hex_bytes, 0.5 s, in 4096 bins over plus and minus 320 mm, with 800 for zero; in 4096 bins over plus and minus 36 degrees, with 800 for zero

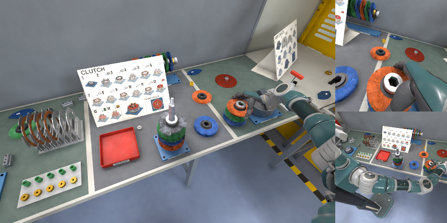R 361 595 541, -37 93 -8, -18 1 98, 96, tips 15 -20 119, 21 116 119, 4 111 123, -13 108 121, -28 104 102. Base. Head -3 49. Camera 691, 0 75 66, 100 0 0

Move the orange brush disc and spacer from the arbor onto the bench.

7EC80783F8097F07FF000800800800800800800800800800800800800800800800800800800800800
